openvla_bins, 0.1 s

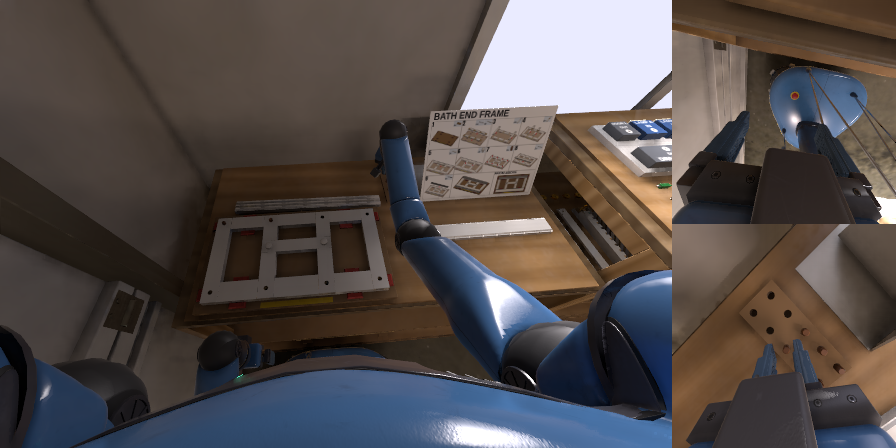R 198 -195 889, 17 27 95, 88 39 -27, 27. L -230 376 660, 0 56 83, 100 -6 4, 94. Base. Head -4 56. Camera 1502, 0 -56 -83

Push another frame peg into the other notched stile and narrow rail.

129 131 133 128 128 128 72 128 128 128 128 128 128 255 128 128 128 128 128
